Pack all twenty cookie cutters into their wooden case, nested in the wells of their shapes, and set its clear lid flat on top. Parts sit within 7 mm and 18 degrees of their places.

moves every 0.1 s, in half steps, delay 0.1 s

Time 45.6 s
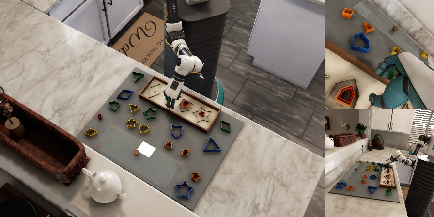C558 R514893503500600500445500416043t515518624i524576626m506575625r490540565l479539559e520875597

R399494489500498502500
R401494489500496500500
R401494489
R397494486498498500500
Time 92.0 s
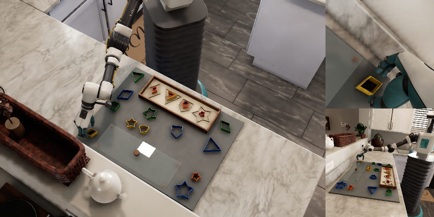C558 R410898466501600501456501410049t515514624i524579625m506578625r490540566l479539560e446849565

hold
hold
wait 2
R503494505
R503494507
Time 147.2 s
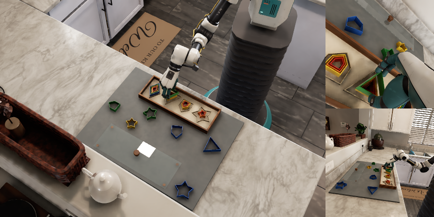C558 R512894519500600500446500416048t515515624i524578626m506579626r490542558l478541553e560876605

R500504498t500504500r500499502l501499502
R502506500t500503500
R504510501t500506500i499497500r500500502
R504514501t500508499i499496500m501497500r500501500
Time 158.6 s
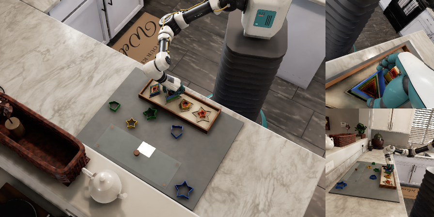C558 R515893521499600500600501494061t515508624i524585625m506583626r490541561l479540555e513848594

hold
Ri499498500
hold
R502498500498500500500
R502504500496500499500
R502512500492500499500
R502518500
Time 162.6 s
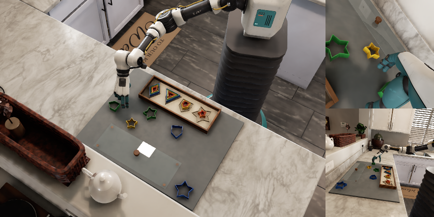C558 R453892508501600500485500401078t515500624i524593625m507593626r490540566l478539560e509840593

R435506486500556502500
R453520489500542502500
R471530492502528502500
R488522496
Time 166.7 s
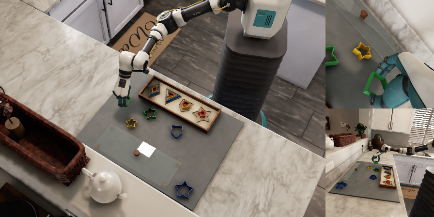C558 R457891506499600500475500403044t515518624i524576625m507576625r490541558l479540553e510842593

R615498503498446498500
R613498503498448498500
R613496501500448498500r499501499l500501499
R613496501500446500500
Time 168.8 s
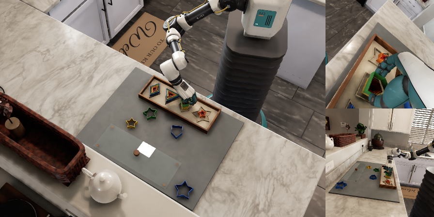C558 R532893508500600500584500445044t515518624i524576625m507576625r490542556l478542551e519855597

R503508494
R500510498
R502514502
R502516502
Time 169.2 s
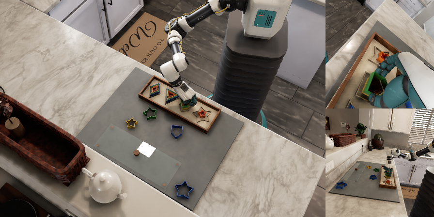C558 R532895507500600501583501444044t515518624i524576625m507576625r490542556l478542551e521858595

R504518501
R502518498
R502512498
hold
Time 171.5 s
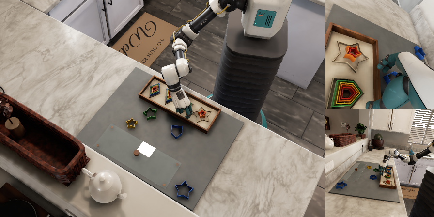C558 R526892490500600500548500412074t515502624i524591625m506591625r490540565l478540558e530867583

R472498415500568502500
R478500428498558502500
R485508449497542504500
R491516466499528504500
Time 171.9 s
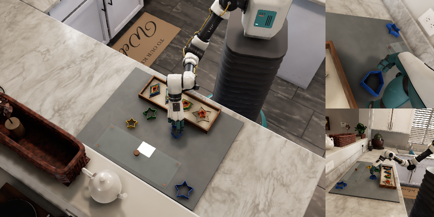C558 R521893474501600501507500400074t515502624i524591625m506591625r490540566l479540559e545871566

R496520485500514502500
R499520496500506502500
R502512502
hold
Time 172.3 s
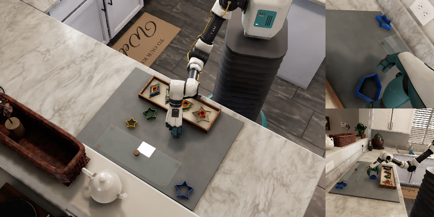C558 R519897467500600500490500401074t515502624i524591625m506591625r490540566l479540559e550872561

hold
R504512501t500504500i500495500m500495500
R504524501
R504522501t500504500m500495500
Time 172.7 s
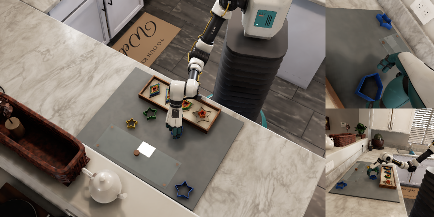C558 R519899467500600500489500401072t515503624i524590626m506590625r490540566l479540559e551872561

R502510500t500504500i500495500m500495500
Rt500504500i500495500m500495500
Rt500504500i500495500m500495500
Rt500499500i500495500m500495500
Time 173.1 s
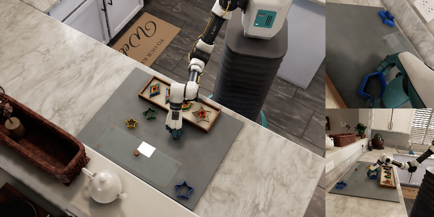C558 R519902467500600500489500401061t515508624i524584625m506583625r490540566l479540559e551873562

Rt500502500i500499500m500499500
Rt500507500i499498500m500499500r500500499l500500499
R502484502t501513500i499498500m500498500r500500497l500500497
R502460502t501513499i499496499m500496499
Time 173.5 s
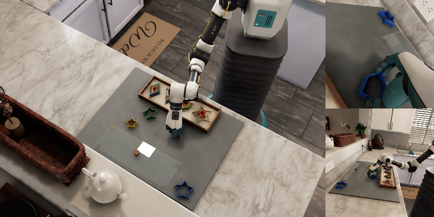C558 R519902467500600500489500401059t515508624i524582626m506581625r490540566l479540559e551873562

R503444507500502500500t501512499i500494499m500494499r500500497
R508444517500506500500t500511499i499492500m500493499r500500497l501501498
R513460534500512500500i499493500l501501498
R518480553500518500500r500500497l501501498
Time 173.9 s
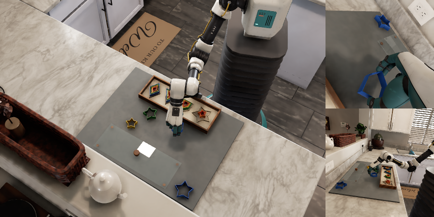C558 R520894468500600500488500401057t515510624i524582625m506582625r490540562l479540556e550872562

R524492568500524500500m500494499r500501497l500500498
R528496581500530500500t500510499i499495499m500495499l500500498
R530498585500532500500r500501497l500500498
R531498590500532498500t500509500l500501498
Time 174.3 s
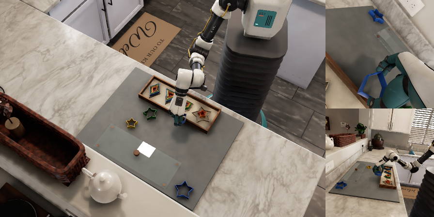C558 R524891482499600499471499404057t515510624i524581625m506581625r490541559l479541553e551877574

R530498583502530498500i500496500r500501498
R527500577502528500500t500508500m501496499r500501499
R521504560502524500500t500509499r499502499
R516508541502516500500t500511499i499495500m500495499
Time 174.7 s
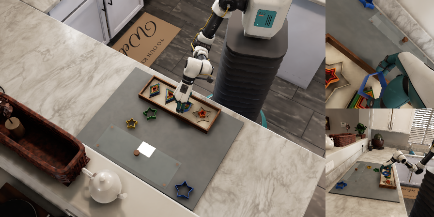C558 R529892499500600499451499413057t515509625i524581625m506581625r490542556l478542551e556882589

R511508522502508500500
R505504509500504500500
Rt501510500
Rt501509500
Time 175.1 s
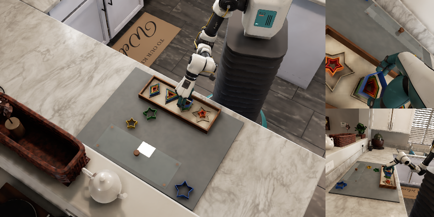C558 R531893505500600500444500417057t515510624i524582625m506581625r490543556l478542551e560883594

R502498498i499496500m501496500
hold
Rt500510499m501495499
R502498498i499494500
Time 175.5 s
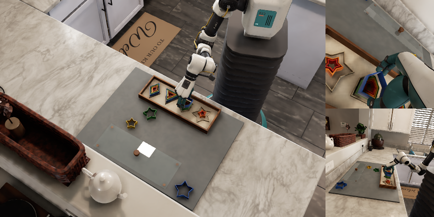C558 R531893505500600500444500417057t515510624i524582626m506581625r490543556l478542551e560883594

R503500496
Rm500495499
Ri499496499
Rt501509500m500496499
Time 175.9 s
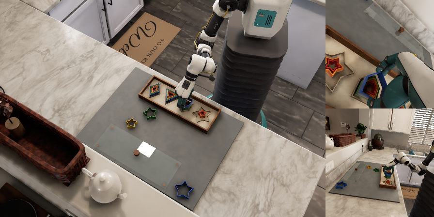C558 R531894505500600500444500417057t515510624i524581626m506581625r490543556l478542551e561883593

Rt501508500
R502500500
R502504500r500500501
R504512501498500498500t500510500
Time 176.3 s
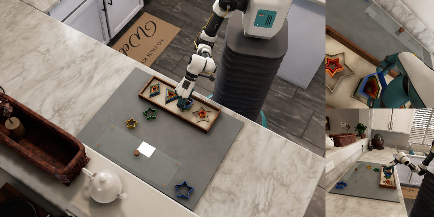C558 R531894505500600500444499417057t515509624i524581625m506581625r490543556l478542551e561883594

R504516501498498498500t500511500r500501500
R502518500r500500499
R500514500t501511499i499495500m500495499
R502512498t501512499i499494500m500494499
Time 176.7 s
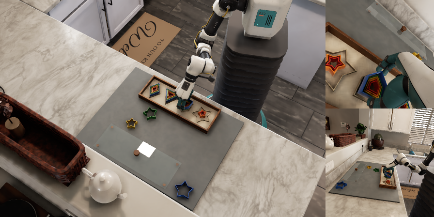C558 R531897505501600499445500417057t515510625i524582625m506581625r490543557l478542551e560883596

R502510498
R502508498
Rt500511499
R502500500t500510499
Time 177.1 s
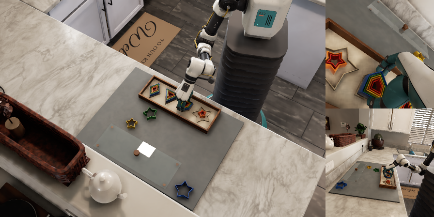C558 R531900505501600499445500417056t515510624i524582625m506581625r490543556l478542551e561884597

hold
Ri499495500
Rt500509500m501495500
Rt500505500i500498500m500498500
R502496498t500501500i500500499m499500500
Rt500498500i500502500m500502500
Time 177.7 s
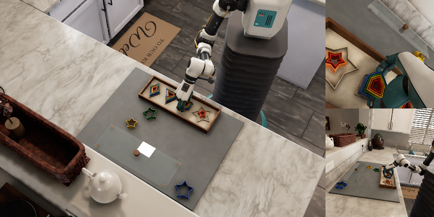C558 R531900505501600499445499417057t515509624i524582626m506581625r490543556l478542551e561884597

R502494498t500496500i500504500m500504500
R502484500t500493500i500508500m501508500r500499502l500499501
R502466500t500495500r500497503l500499504
R496460497t500498500r500498506l500499503
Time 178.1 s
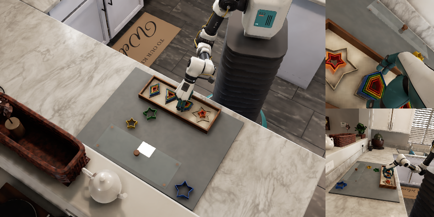C558 R531898505501600499445499417069t515504624i524588625m506587625r490542557l478541552e561883597

R487466492502500502500i499501500r500499504l501499505
R468478485504502503500r500500503l500500503
R449490478r500500502l500500503
R431496473500502500500r500500502l500500502
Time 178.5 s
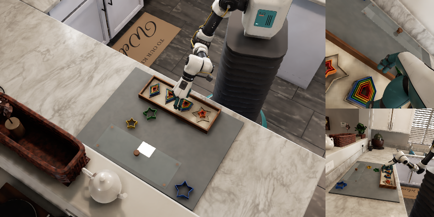C558 R526893503500600500444500417072t515503624i523590625m506590625r490540562l478540557e555882593

R416498469500504500500r500500502
R410496466r500500502
R408496464500504500500r500500502l501500501
R410496464498504500500r500500502
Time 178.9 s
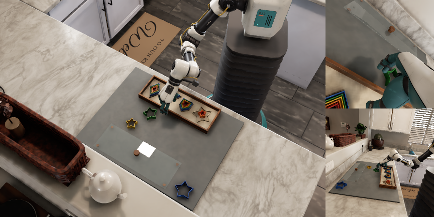C558 R510893497500600501443501418072t515504624i523590625m506590625r490540564l478540558e539874590

R410496466498504502500l501499501
R408496466500504502500
R410496466500504502500
R408496466498504502500
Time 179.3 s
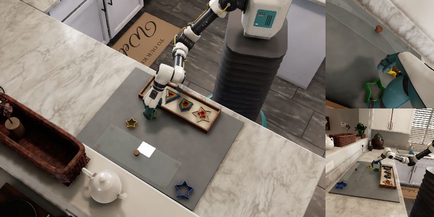C558 R489893489501600501440501420072t515504624i523590625m506590625r490540566l479539560e531867583

R410496466498504502500
R414498469500504502500
R424502470500504502500
R443512477
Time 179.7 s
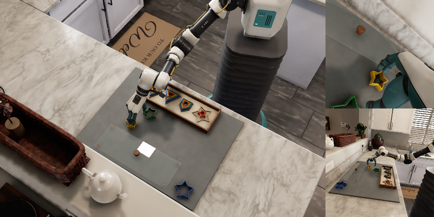C558 R470893482501600500438501422072t515504624i523590625m506590625r490540566l479539560e528860569

R462526484
R479528491
hold
hold
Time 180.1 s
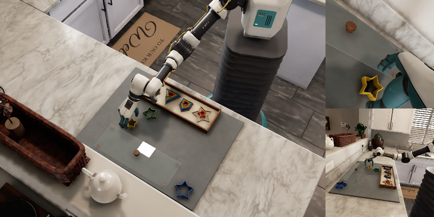C558 R461898479501600500437501422072t515504624i523590625m506590625r490540566l479539560e528855559

R504496503
hold
R504500503t500506500i500493500m500494500
R504510503t500512500i500487500m500488500
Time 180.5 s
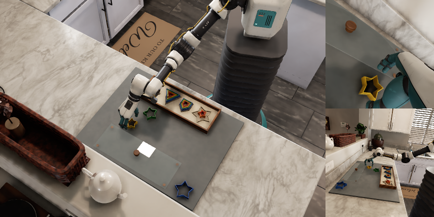C558 R462898479500600500437500422072t515504624i523590625m506590625r490540566l479539560e528855559

R506520503t500512500m500488500
R504518503t500504500i500499500m500499500
R504510503t500502500i500498500m500497500
hold
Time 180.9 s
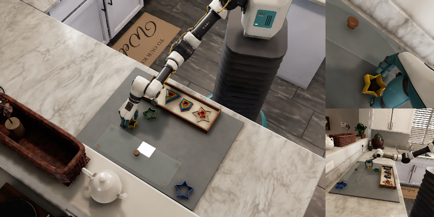C558 R462902479500600500437500422051t515514624i523580625m506580625r490540566l479539560e529856559

R504498503t501506499i500494499m500494499r500500498l500500498
Rt500502500i500499500m500499500r500501500l500501500
Rt500506499i500497500m500498499r500500499l500500499
Rt500499501i500501501m500501501r500500501l500500501
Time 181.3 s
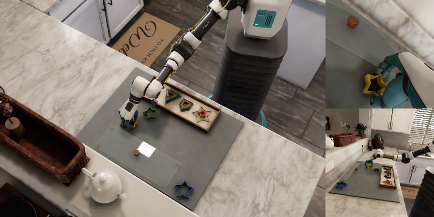C558 R462903479500600500437500422042t515519624i523576625m506576625r490540565l479539559e529856559

Rt500499500
hold
R503494505t500499500
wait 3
Rt500505500i500495500m500494500
hold
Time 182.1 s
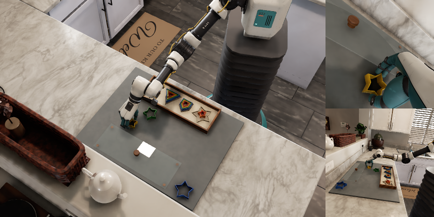C558 R462902479500600500437500422046t515517624i523577626m506577626r490540566l479539559e529856560

Rt500501500i500499500m500499500
Rt500505499i500498499m500499499r500500499
Rt501509498i500496499m500497498r500500497l500500497
R504490503t501512498i500494499m500495498l501500497
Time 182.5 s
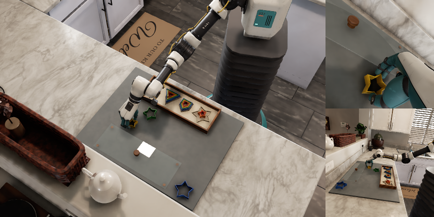C558 R462902479500600500437500422040t515519624i524574626m506574626r490540566l479539559e529856559

R504470503t501510498r500500497
R506450503t500510499i499493499m500494499r500500497l501501498
R516442504500496500500l501501498
R532450505500488500500r500500497l500500498
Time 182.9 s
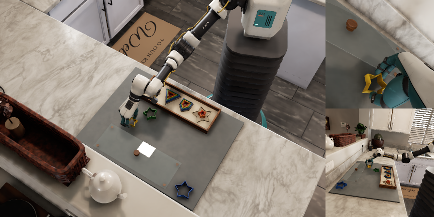C558 R462898479500600500437500422036t515522624i524573625m506573625r490540562l479539556e528856561

R553470508500478500500t501511498r500500497l500500498
R575488511500468500500t501510498i499495499m500496499l500500498
R593496514500460500500t501509498i499496499m500497499r500501497l500501498
R605496516500454500500t501508498l500501498
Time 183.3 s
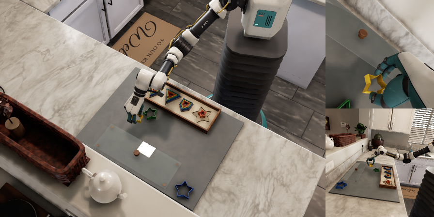C558 R472891481499600500449500414036t515521624i524572625m506572625r490540559l479540554e527858568

R609498516500454498500t501507499
R611498515500454498500t501508499m501496499r500501499l500501499
R613498515500452498500t501510498i499495499m501495499
R613498515500452498500t501511498r499502499
